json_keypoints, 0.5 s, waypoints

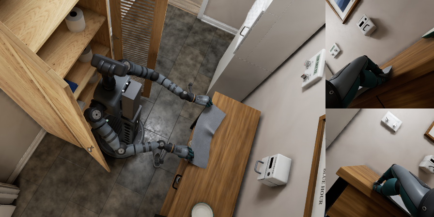R -589 -315 834, -73 -13 -67, -66 -12 74, 0, tips 21 36 126, 17 53 126, 6 45 62, -10 43 56, -22 42 51. L -591 121 833, -73 -9 -67, 67 9 -74, 3, tips 15 -35 126, 22 -53 126, 3 -54 127, -12 -53 121, -28 -50 109. Camera -346 549 2402, 4 -39 -92, -91 -39 13
{"right": {"points": [-500.9, -299.7, 914.0, -582.0, -313.9, 826.1, -595.1, -316.3, 840.9], "thumb": [21.4, 35.9, 126.1], "index": [16.9, 52.8, 126.0], "middle": [6.5, 45.1, 62.4], "ring": [-10.0, 43.3, 55.8], "little": [-21.8, 41.8, 50.6]}, "left": {"points": [-503.2, 132.0, 913.4, -583.8, 122.0, 824.4, -599.0, 120.0, 841.3], "thumb": [15.0, -35.4, 126.0], "index": [21.5, -52.6, 126.4], "middle": [3.3, -53.9, 126.5], "ring": [-11.9, -52.5, 121.3], "little": [-28.5, -50.4, 109.4]}}

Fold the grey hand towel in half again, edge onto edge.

{"right": {"points": [-500.9, -299.7, 913.7, -550.5, -308.1, 790.5, -626.5, -322.0, 875.7], "thumb": [15.4, -9.7, 123.3], "index": [21.0, 104.0, 124.7], "middle": [4.4, 104.2, 125.0], "ring": [-13.9, 100.0, 123.0], "little": [-28.4, 98.1, 105.2]}, "left": {"points": [-503.1, 132.0, 912.9, -584.6, 122.0, 824.9, -597.9, 120.3, 839.7], "thumb": [16.7, -57.1, 118.7], "index": [20.0, -40.1, 122.2], "middle": [4.1, -46.9, 122.9], "ring": [-12.7, -51.2, 120.6], "little": [-27.5, -49.9, 109.2]}}
